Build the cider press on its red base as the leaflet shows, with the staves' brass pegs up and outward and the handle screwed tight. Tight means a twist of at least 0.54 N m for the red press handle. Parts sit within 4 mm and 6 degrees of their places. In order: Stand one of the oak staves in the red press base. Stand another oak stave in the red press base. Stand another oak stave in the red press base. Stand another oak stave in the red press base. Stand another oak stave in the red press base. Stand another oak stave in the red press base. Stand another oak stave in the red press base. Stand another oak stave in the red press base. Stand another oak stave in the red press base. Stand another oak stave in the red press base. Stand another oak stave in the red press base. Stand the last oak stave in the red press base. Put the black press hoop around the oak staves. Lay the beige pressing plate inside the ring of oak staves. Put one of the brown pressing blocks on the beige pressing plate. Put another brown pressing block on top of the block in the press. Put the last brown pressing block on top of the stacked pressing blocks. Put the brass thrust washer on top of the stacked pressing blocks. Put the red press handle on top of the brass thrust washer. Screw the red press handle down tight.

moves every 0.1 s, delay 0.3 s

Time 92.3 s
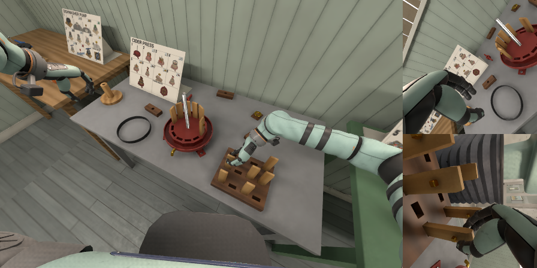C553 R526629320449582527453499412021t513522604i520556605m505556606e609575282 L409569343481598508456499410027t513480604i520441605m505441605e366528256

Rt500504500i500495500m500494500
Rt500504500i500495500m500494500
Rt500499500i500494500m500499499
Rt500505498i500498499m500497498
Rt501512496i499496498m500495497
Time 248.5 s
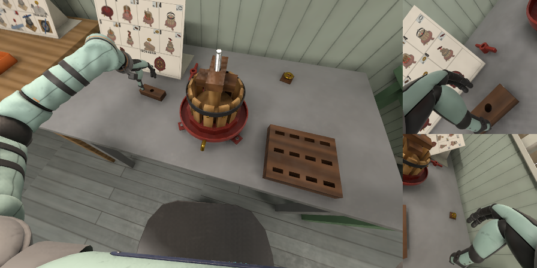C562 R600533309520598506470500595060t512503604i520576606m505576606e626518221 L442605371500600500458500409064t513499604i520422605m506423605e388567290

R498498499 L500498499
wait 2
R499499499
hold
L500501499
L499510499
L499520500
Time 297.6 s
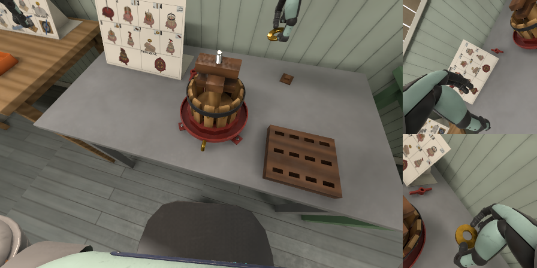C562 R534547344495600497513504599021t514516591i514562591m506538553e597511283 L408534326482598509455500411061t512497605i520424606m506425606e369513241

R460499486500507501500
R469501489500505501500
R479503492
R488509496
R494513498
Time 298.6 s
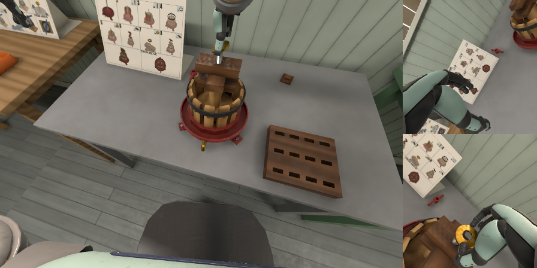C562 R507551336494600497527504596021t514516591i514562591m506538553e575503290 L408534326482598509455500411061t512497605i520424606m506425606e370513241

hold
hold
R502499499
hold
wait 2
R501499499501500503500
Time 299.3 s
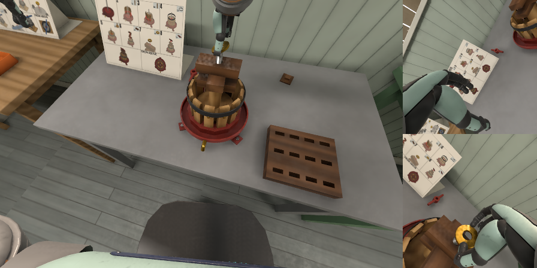C562 R508551336494600497528504596021t514516591i514562591m506538553e575503290 L408534326482598509455500411061t512497605i520424606m506425606e370513241

R502499498503500505500
R502499498504500508500t501511496i500490497
R502499498505500512500
R503499498506500514500
R503500499506500515500
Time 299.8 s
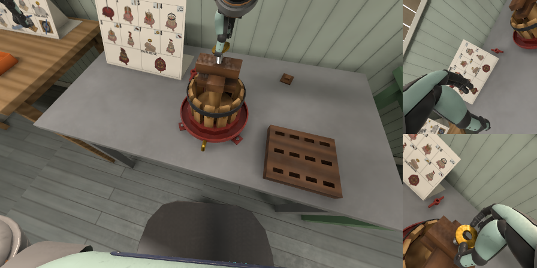C562 R508551336487599501528503596021t514516591i514562591m506538553e578504290 L408534326482598509455500411061t512497605i520424606m506425606e370513241

R502500498505500514500
R501500498504500511500
R501499498503500508500
R501499498502500505500
R501498499501500503500
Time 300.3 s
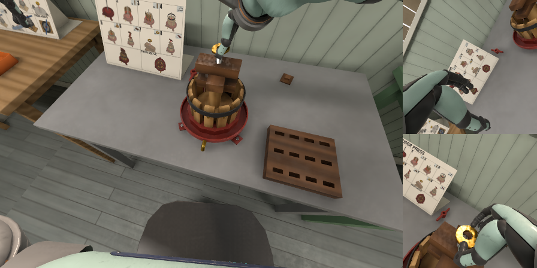C562 R507551336463592511528500596021t514517591i513562592m506538553e589510288 L408534326482598509455500411061t512497605i520424606m506425606e369513241

R501499499
hold
hold
R501498498501500500500
R501499498503500501500
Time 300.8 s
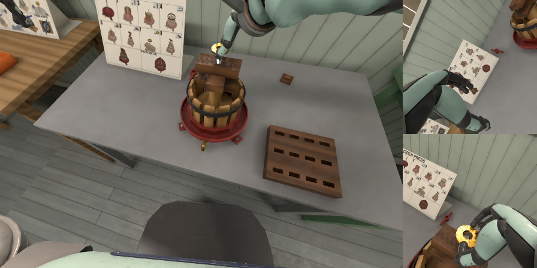C562 R507552336459590512527499596021t514516591i513562592m506538553e591512288 L408534326482598509455500411061t512497605i520424606m506425606e369513241

R500500498504500501500
R500501499503500501500
R501502499
R501503499
R501503499
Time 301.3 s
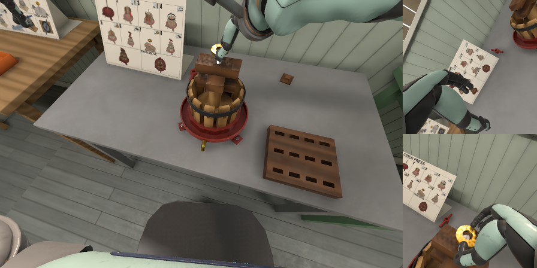C562 R507552336458589516527495596021t515516591i513563592m506538553e591513288 L408534326482598509455500411061t512497605i520424606m506425606e369513241

R501503499
R501503499
R501504499i502489496
R501504499t500510497
R501503499
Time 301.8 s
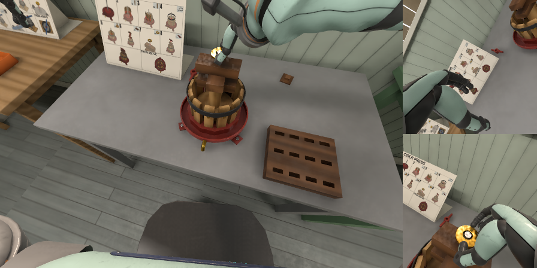C562 R507555336458589516527495596021t515516591i513562592m506538553e592514289 L408534326482598509455500411061t512497605i520424606m506425606e370513241

R501503499
R501504499
R501503499
R501501499
hold
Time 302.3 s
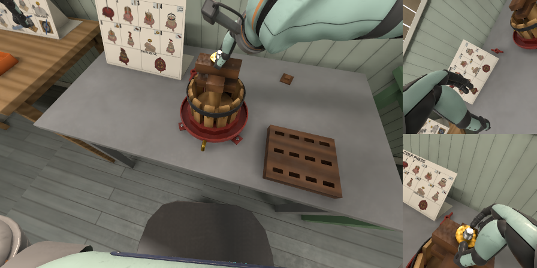C562 R507558336458589516527495596021t514516591i514562592m506538553e592516289 L408534326482598509455500411061t512497605i520424606m506425606e369513241

hold
R501499498t499507498i501492497 L500501501500496502500t500498500m500502500
Rt500503499i501497499 L499505504499492504500i500499500m500501500
Rt500499500i500501500 L499509508497487506500t501493500i499502500m500504499
Rt500498500i500502500 L498512511495482508500t500499500i500503500m500501500
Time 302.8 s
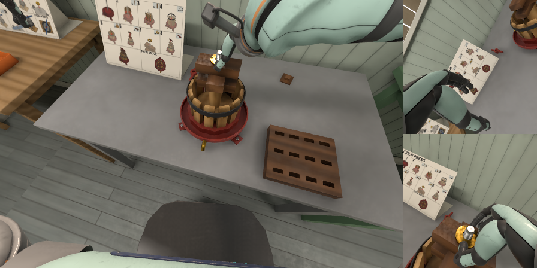C562 R507558336458589516527495596021t514516591i514562592m506538553e592516289 L407535327480598508459499409060t512497605i520424606m506426606e369513242

R501497499t500497500i499503500 L496516514494477509500t500495500i500502500m500503500
R501494499t498495500i499505500m500499503 L495518516494474510500t500502500m500499500
R501485499t498495500i499505499m500499506 L496517517494474510500
R502477498m500499506 L496517516493474509500
R506473497500498498500t500498500m500500505 L495518516493473507500
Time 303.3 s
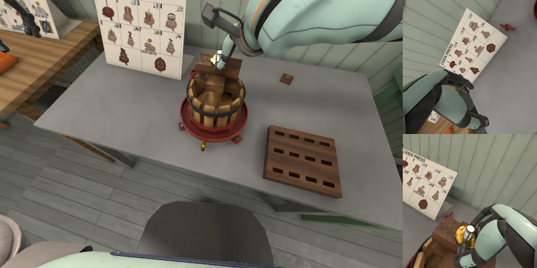C562 R507558336458589516527495596025t514513591i513565592m506537553e592515289 L405542333468594489493486401053t513493605i520426606m506428605e370525264

R513474495499496496500i500501500m500500504 L495519516494472505500
R526480492498494493500 L494520517495472504500
R540487489497492491500 L493520517495472503500
R551490486497491490500m500500501 L493520517497472501500
R557490483498491489500 L492520518499472500500
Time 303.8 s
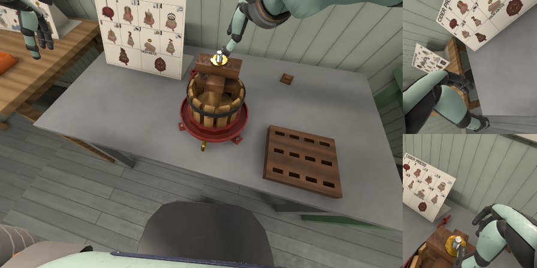C562 R513546334462592513522495597030t513510591i513569591m506536561e596510283 L401554342472588461544476414056t513495605i520426606m506427605e379526281

R559490482498490488500 L491521517502472499500
R559490482498490487500 L490521516504472499500e517495516
R559490481498490487500 L490522516507473499500e515498514
R560490481498490487500 L490521517510473500500e513508515
R559490482499490487500 L491521517511474501500
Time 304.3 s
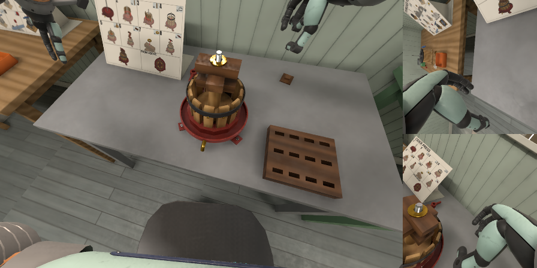C562 R547541325483598504501496600030t513510591i513569591m506536562e615512262 L397567352500587451584474453056t513495605i520426606m506427605e388525291

R559489483500490487500 L492520516513474503500
R559490482500490487500 L492521514514475505500
R558492482500490488500 L493520513514476507500
R554492483501491489500 L493519513514476509500
R547492485501492489500 L494517513513477510500
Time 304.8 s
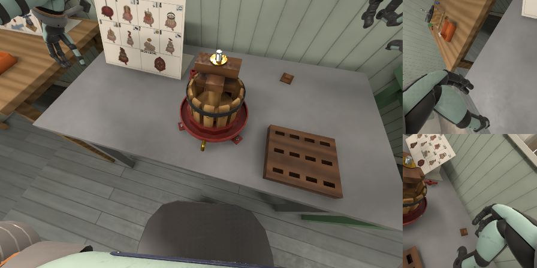C562 R576536316503600503483498599030t513510591i513569591m506536562e625516238 L393578362514595473598483490056t513495605i520426606m506427605e394529297

R535494489501494492500 L495515511511481509500
R523496493501497495500 L497513509508484508500
R511497495500499497500 L498509506505489506500
L498504503503493504500
R500498499 L499501500502497502500
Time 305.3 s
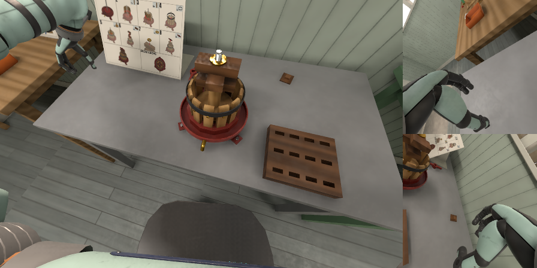C562 R599533309518598506470499595030t513510591i513569591m506536562e626518222 L390588369504600497596497527056t513495605i520426606m506427605e401534303

hold
hold
hold
hold
R499498499
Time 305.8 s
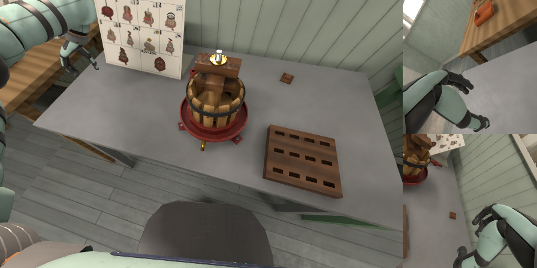C562 R600533309519598506470500595030t513510591i513569591m506536562e626518222 L389590371500600500594500533056t513495605i520426606m506427605e403535304

R498498499
hold
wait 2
R499499499 B500501497
B499502488
B498504475
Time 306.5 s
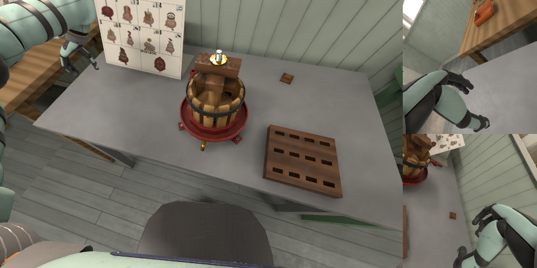C562 R599533309519598506470500595030t513510591i513569591m506536562e626518222 L389590371500600500595500533056t513495605i520426606m506427605e403535304

B497507462
B496510451
B495512442
B495513434
B495513429
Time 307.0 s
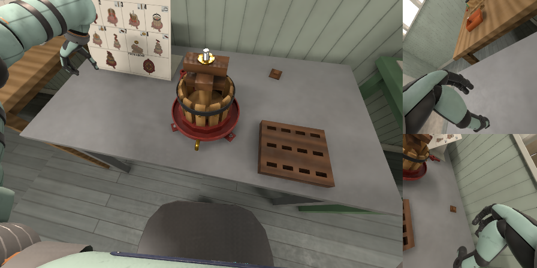C562 R599533309519598506470500595030t513510591i513569591m506536562e626518225 L389589370500600500595500533056t513495605i520426606m506427605e401535302

B495514426
B495514426
B495514428
B495513433
B495512440
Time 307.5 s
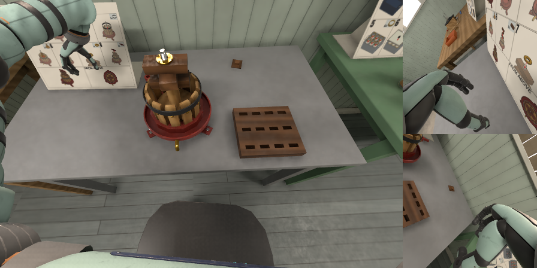C562 R599533309519598506470500595030t513510591i513569591m506536562e626518222 L389590371500600500595500533056t513495605i520426606m506427605e403535304

B496510449
B497507460
B498505473
B499503486
hold
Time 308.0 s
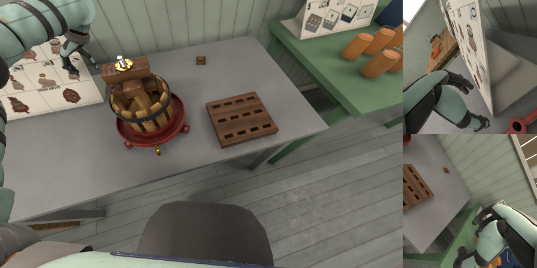C562 R599533309519598506470500595030t513510591i513569591m506536562e626518223 L389590371500600500594500533056t513495605i520426606m506427605e403536305

hold
hold
L500500498
L500509498
L500519499
